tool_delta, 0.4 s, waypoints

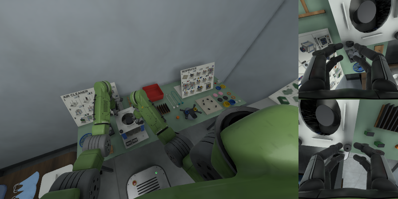R -54 678 350, 0 100 1, 83 -1 56, 26, tips 18 -21 146, 18 21 146, -18 21 146, -18 -21 146. L -267 678 418, 0 100 -1, 18 -1 -98, 25, tips 19 21 147, 18 -20 146, -18 -21 146, -18 21 146. Base. Head -21 52. Camera 882, 0 79 62, 100 0 0

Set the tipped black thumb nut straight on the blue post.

R496499507500499489501t500500500i500500500m500500500r500500500 L498497507501500490501t500500500i500500500m500500500r500500500 B500500500 E500500
